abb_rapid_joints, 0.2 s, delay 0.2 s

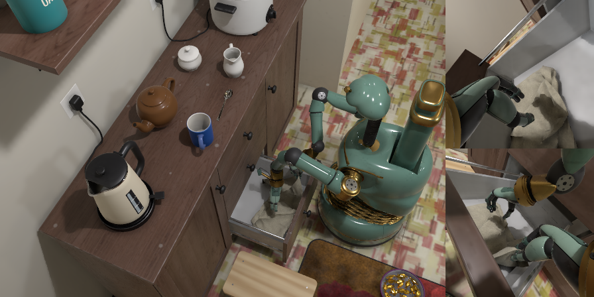R joints 107 -1 54 120 45 51 -54, 297 68 236, -18 15 -97, 92 37 -11, 0, tips 11 34 106, 17 40 105, 2 39 106. L joints 110 -5 10 91 130 52 -16, 359 209 182, 2 -4 -100, 37 -93 5, 34, tips 13 -16 104, 17 -62 105, 4 -63 106. Torso joints 59. Camera 16 1059 2068, 30 -46 -84, -90 -42 -10
T_ROB_R: MoveAbsJ [107.0,-0.9,54.2,119.9,45.2,50.6,-53.5], vmax, fine, tool0;
T_ROB_R: g_MoveTo 0.0;
T_ROB_R: Set_thumb [11.5,33.9,105.9];
T_ROB_R: Set_index [17.3,40.4,104.9];
T_ROB_R: Set_middle [2.5,39.2,106.3];
T_ROB_L: MoveAbsJ [110.3,-5.1,10.3,91.1,130.5,51.8,-16.0], vmax, fine, tool0;
T_ROB_L: g_MoveTo 34.2;
T_ROB_L: Set_thumb [12.9,-15.5,104.3];
T_ROB_L: Set_index [17.3,-61.9,105.5];
T_ROB_L: Set_middle [3.8,-62.7,105.5];
Set_torso [58.8];

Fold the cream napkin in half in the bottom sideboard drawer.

T_ROB_R: Set_thumb [13.8,48.9,101.2];
T_ROB_R: Set_index [16.5,31.6,101.4];
T_ROB_R: Set_middle [3.6,34.0,103.6];
T_ROB_L: MoveAbsJ [95.0,-9.2,12.7,65.2,135.7,66.4,-19.1], vmax, fine, tool0;
T_ROB_L: g_MoveTo 19.6;
T_ROB_L: Set_thumb [13.0,-23.2,104.3];
T_ROB_L: Set_index [17.3,-54.7,104.9];
T_ROB_L: Set_middle [3.9,-54.5,104.8];
